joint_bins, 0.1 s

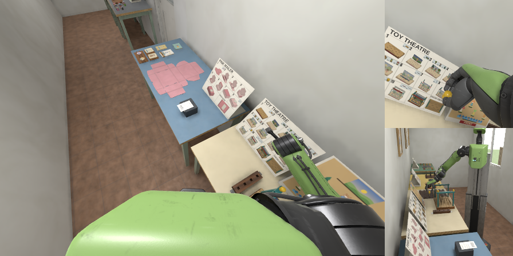R joints -16 46 124 -98 88, 362 -431 1087, 6 -11 -99, 34 -93 12, 15, tips 15 31 124, 24 60 124, 7 62 125, -10 44 56. Torso joints 940. Base. Camera 117 2 1680, 51 2 -86, 3 -100 0

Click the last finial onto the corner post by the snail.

128 128 128 128 129 0 128 128 128 128 128 128 128 128 128 128 128 128 128 128 128 127
